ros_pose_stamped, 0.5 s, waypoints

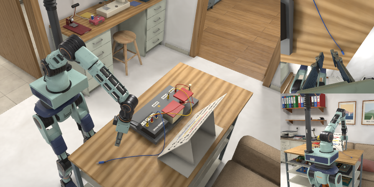R 519 -22 106, -20 -12 -97, 53 -85 -1, 30. Base. Camera 1143 -631 1201, -46 59 -66, 78 62 1
pose: {position: {x: 0.5187, y: -0.0224, z: 0.1056}, orientation: {x: 0.954, y: 0.276, z: -0.113, w: 0.029}}
gripper: {position: 0.0304}
base: {forward: 0.0000, left: 0.0000, turn_left: 0.000}

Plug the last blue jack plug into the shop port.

pose: {position: {x: 0.5225, y: -0.1002, z: 0.0659}, orientation: {x: 0.871, y: 0.393, z: -0.269, w: 0.124}}
gripper: {position: 0.0253}
